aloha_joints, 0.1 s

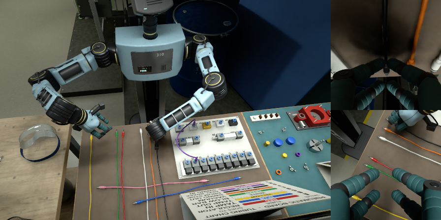R joints 79 64 -58 103 115 -105 21, 417 -239 1078, -18 39 -90, 91 42 0, 17, tips 18 -17 131, 19 17 131, -19 16 131, -19 -17 131. L joints 95 5 -113 79 -54 84 -32, 356 -15 894, -49 7 -87, -13 -99 0, 2, tips 19 9 130, 19 -9 130, -19 -9 130, -19 9 130. Torso joints 686. Base. Camera 852 -71 1786, -56 11 -82, 16 99 3
[1.665, 0.086, -1.966, 1.386, -0.935, 1.472, -0.562, 0.01, 0.019, 0.009, 0.130, 0.019, -0.009, 0.130, -0.019, -0.009, 0.130, -0.019, 0.009, 0.130, 1.376, 1.113, -1.006, 1.792, 2.014, -1.836, 0.363, 0.15, 0.018, -0.017, 0.131, 0.019, 0.017, 0.131, -0.019, 0.016, 0.131, -0.019, -0.017, 0.131, 0.686, 0.000, 0.000, 0.000]

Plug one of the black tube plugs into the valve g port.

[1.660, 0.108, -1.974, 1.441, -0.941, 1.431, -0.516, 0.01, 0.019, 0.010, 0.131, 0.019, -0.011, 0.131, -0.019, -0.010, 0.131, -0.019, 0.010, 0.131, 1.376, 1.114, -1.006, 1.792, 2.014, -1.837, 0.362, 0.15, 0.018, -0.016, 0.131, 0.019, 0.017, 0.131, -0.019, 0.016, 0.131, -0.019, -0.017, 0.131, 0.686, 0.000, 0.000, 0.000]
